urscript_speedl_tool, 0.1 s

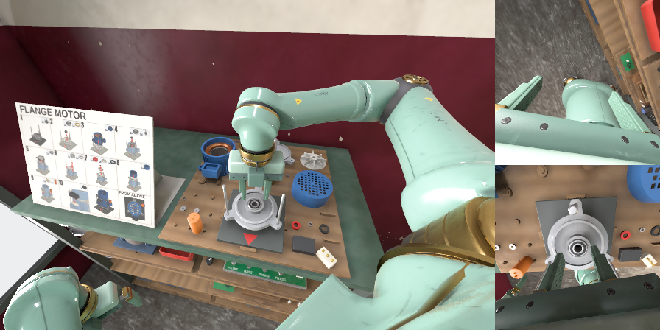R 18 352 277, 0 100 0, 100 0 -2, 43. L -333 572 69, 0 100 0, 83 0 56, 110. Base. Head -34 43. Camera 1322, 0 68 74, 100 0 0

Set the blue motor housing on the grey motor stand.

speedl(in_tool([0.096, -0.054, -0.181, 0.00, 0.00, 0.00]), a=5) # right
rq_move(155) # right
speedl(in_tool([0.000, 0.000, 0.000, 0.00, 0.00, 0.00]), a=5) # left
rq_move(0) # left
set_base([0.000, 0.000, 0.00])
set_head([0.00, 0.00])
